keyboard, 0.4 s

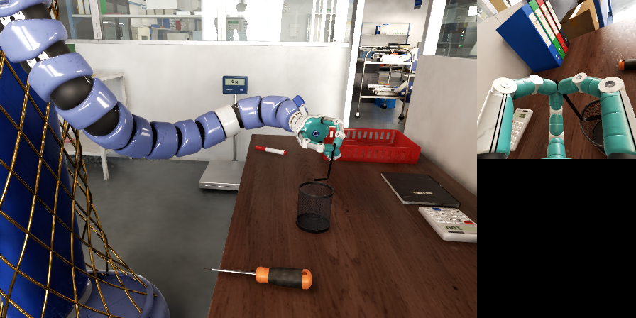R 222 230 693, 33 14 -93, -51 86 -6, 2, tips 0 -8 133, 10 5 132, -7 3 133. Camera 427, 0 35 94, 100 -1 0

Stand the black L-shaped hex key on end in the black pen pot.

> a10 f32 w5 k1 l1 x2
